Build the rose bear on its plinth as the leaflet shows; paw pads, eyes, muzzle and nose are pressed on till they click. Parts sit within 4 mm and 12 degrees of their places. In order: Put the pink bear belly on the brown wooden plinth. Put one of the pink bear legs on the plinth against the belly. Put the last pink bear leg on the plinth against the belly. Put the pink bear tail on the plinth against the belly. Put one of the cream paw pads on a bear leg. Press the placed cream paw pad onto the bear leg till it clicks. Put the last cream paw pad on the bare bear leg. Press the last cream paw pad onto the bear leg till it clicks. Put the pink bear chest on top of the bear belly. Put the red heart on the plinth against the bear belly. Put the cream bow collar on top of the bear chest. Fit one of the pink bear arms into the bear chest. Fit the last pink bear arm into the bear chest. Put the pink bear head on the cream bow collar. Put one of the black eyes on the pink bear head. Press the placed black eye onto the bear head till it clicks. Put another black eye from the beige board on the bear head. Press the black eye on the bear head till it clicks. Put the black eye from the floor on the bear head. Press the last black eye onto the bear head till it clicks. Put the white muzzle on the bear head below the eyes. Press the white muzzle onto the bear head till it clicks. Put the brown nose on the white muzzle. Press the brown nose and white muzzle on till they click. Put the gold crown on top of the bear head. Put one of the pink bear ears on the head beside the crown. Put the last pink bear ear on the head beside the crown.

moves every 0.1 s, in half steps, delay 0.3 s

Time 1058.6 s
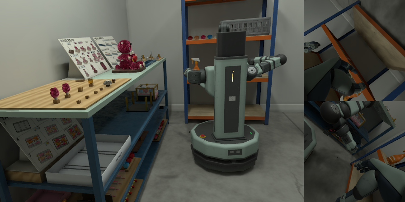C516 R686631763500600500414499551081t512489603i518589604m504589605r489590602e754565704 L635645777453534582413499450018t513482605i513439606m506463562r492466556e578588758

R500536500e498538502 L498536498e498540500
R498538498e500540500 L498538498e498540500
R498540498e500540500 L498540498e498542500
R500540500e500540500 L500540500e500544500
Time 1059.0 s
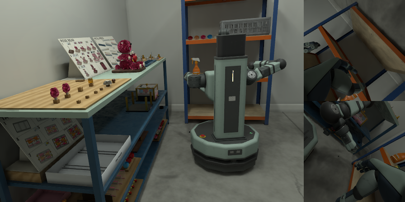C516 R686639763499600500414499551081t512489603i518589604m504589605r489590602e754574704 L635654777453534582413499450018t513482605i513439606m506463562r492466556e578598758

R500538500e500542500 L500540500e498544500
R500540498e500542502 L500540498e498544500
R500536498e500538502 L500536498e498540500
R498534498e500534500 L498534500e500536500
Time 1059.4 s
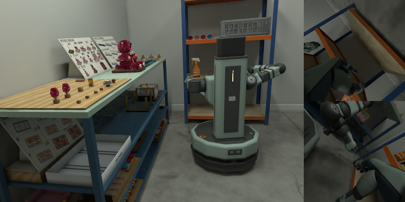C516 R686649763500600500414499551081t512489603i518589604m504589605r489590602e754583704 L635664777453534582413499450018t513482605i513439606m506463562r492466556e578607758

R498536498e498538500 L498536500e500540500
R500540500e500542500 L500540498e498544500
R500538500e500542500 L500538498e498544500
R500532498e500540500 L500532500e496542499
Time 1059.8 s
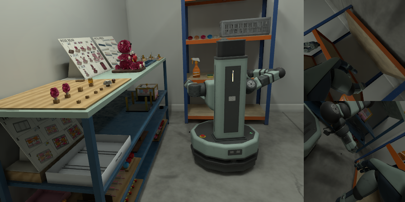C516 R685657763500600500414499551081t512489603i518589604m504589605r489590602e754592704 L635672777453534582413499450018t513482605i513439606m506463562r492466556e578615758

R500522498e500532500 L500522500e494534499
R500512500e500518500 L500512498e496520501
hold
hold
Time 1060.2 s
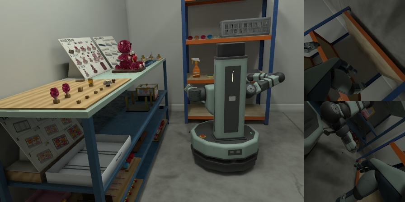C516 R686665763499600500414499551081t512489603i518589604m504589605r489590602e754601703 L635680777453534582413499450018t513482605i513439606m506463562r492466556e577625758

L498500500
R498500498
hold
hold
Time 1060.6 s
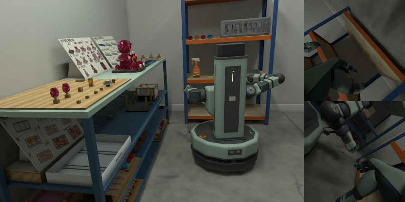C516 R686666763500600500414499551081t512489603i518589604m504589605r489590602e754604703 L635681777453534582413499450018t513482605i513439606m506463562r492466556e577627758

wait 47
L493508504498498498500t500499500i500501500
L483518508495496497500
L474526512495496495500
L465534518494494493500
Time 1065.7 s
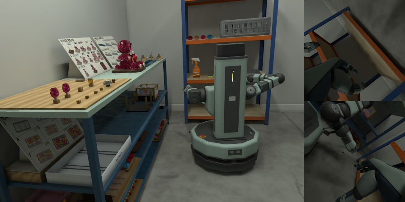C516 R685666763500600500414499551081t512489603i518589604m504589605r489590602e754604703 L635681777453534582413499450018t513482605i513439606m506463562r492466556e577627758

L456546524490492492500
L447554528488492490500
L441560531485490489500
L439564532485490489500
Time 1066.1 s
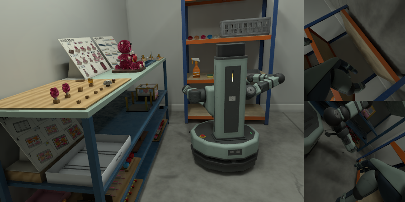C516 R685666763500600500414499551081t512489603i518589604m504589605r489590602e754604703 L630687780452539579415500447017t513481605i513440606m506463562r492466556e573628757

L439566530487490488500
L440566525488490490500
L439570520486492491500
L437570514488492490500e451540474
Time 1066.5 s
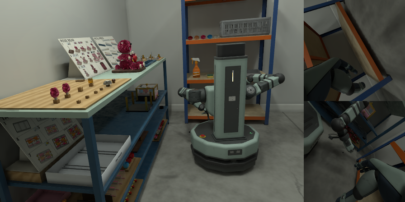C516 R685666763500600500414499551081t512489603i518589604m504589605r489590602e754604703 L617701786449550570419501441017t513481605i513440606m506463562r492466556e562633755

L437568514488492490500e457540473
L437568514488492490500e459536470
L442570515490492490500e468534474
L448572514490492492500e479536478
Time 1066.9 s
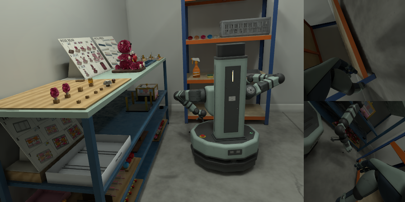C516 R685666763500600500414499551081t512489603i518589604m504589605r489590602e754604703 L604717791449561561424501435017t513481605i513440606m506463562r492466556e551641750

L464560512493494495500e494532483
L479548509497498497500
L491540506
L495530505
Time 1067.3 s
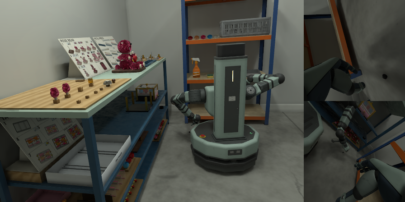C516 R685666763500600500414499551081t512489603i518589604m504589605r489590602e754604703 L591733793450569552428500431017t513481605i513440606m506463562r492466556e544648744

L497518503
L496512501
L500506500
hold
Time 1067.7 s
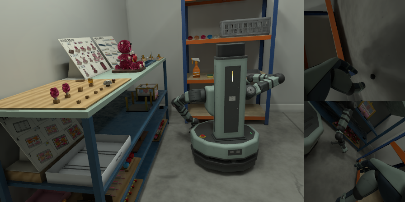C516 R685666763500600500414499551081t512489603i518589604m504589605r489590602e754604703 L588743795450570551429500430017t513481605i513440606m506463562r492466556e546653743

hold
hold
hold
hold
